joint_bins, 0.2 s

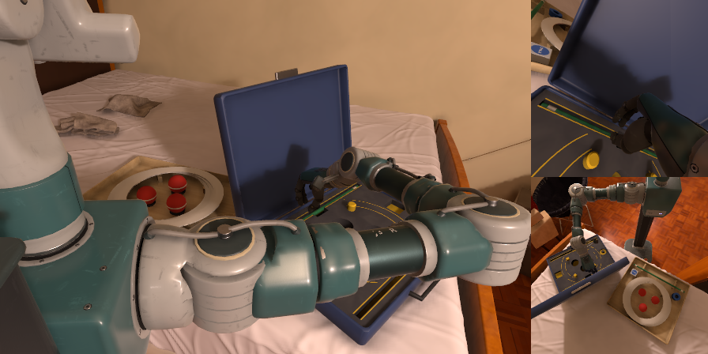R joints 91 85 -103 98 109 -36 -30, 522 -377 99, 12 6 -99, 85 51 14, 15, tips 15 32 124, 24 62 125, 6 62 125, -10 40 60, -22 40 54. Torso joints 580. Base. Camera -210 -178 648, 84 -9 -53, -9 -100 4

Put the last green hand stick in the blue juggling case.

136 135 135 168 69 100 211 40 128 128 128 128 128 128 128 128 128 128 128 128 128 128 128 128 128 128 128
